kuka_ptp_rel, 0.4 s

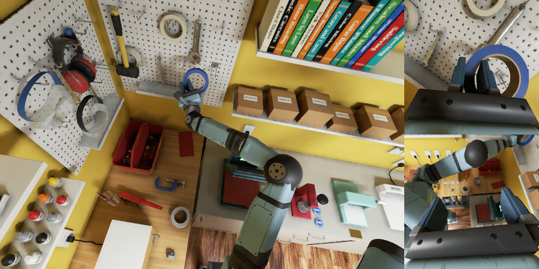R joints 105 18 -28 106 -73 88 10, 333 -56 941, 12 87 -48, 98 -2 22, 94. L joints 127 -13 133 88 9 -48 62, 785 546 694, 90 37 22, 25 -87 42, 23. Torso joints 542. Camera 148 460 1305, 54 -3 -84, 14 -98 12

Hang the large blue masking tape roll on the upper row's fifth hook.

R: PTP_REL {A1 -0.02, A2 -0.01, A3 -0.02, A4 0.08, A5 -0.03, A6 -0.03, A7 0.05}
L: PTP_REL {A1 1.47, A2 0.13, A3 -0.43, A4 -8.13, A5 2.22, A6 -2.73, A7 0.38}
L: GRIP(0.2)
